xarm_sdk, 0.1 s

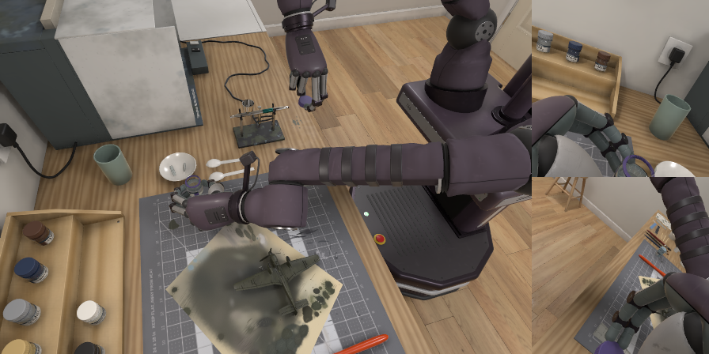R 575 -77 170, 0 0 -100, -9 100 0, 27, tips 15 20 139, 24 62 140, 6 63 140, -9 37 58, -23 36 52. L 869 41 70, 21 -81 -55, -97 -25 0, 31, tips 15 -17 140, 24 -63 140, 5 -62 141, -10 -36 58, -23 -35 52. Camera 827 453 634, -17 -57 -80, -97 26 2
right.set_servo_cartesian([574.8, -76.6, 170.5, 179.9, 0.0, -175.0])
right.set_gripper_position(200)
right.move_thumb(15.1, 20.2, 139.2)
right.move_index(23.6, 61.6, 140.4)
right.move_middle(6.4, 62.6, 140.2)
right.move_ring(-9.2, 36.8, 57.6)
right.move_little(-23.2, 35.7, 52.0)
left.set_servo_cartesian([869.1, 41.5, 69.5, -179.5, -56.5, -75.8])
left.set_gripper_position(227)
left.move_thumb(15.3, -16.9, 139.7)
left.move_index(23.8, -62.8, 140.2)
left.move_middle(5.3, -62.1, 140.5)
left.move_ring(-9.6, -36.4, 57.9)
left.move_little(-23.1, -35.0, 52.1)

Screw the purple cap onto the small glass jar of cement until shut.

right.set_servo_cartesian([574.9, -68.3, 168.6, 179.9, -0.1, -171.5])
right.set_gripper_position(90)
right.move_thumb(15.4, 30.2, 137.2)
right.move_index(22.7, 56.1, 138.7)
right.move_middle(6.3, 57.2, 138.2)
right.move_ring(-9.2, 36.9, 57.7)
right.move_little(-23.2, 35.8, 52.0)
left.set_servo_cartesian([805.0, 54.2, 87.7, -179.6, -56.5, -80.8])
left.set_gripper_position(117)
left.move_thumb(17.8, -49.4, 130.4)
left.move_index(21.6, -47.3, 134.5)
left.move_middle(5.1, -44.6, 132.7)
left.move_ring(-9.7, -36.6, 57.9)
left.move_little(-23.2, -35.1, 52.1)
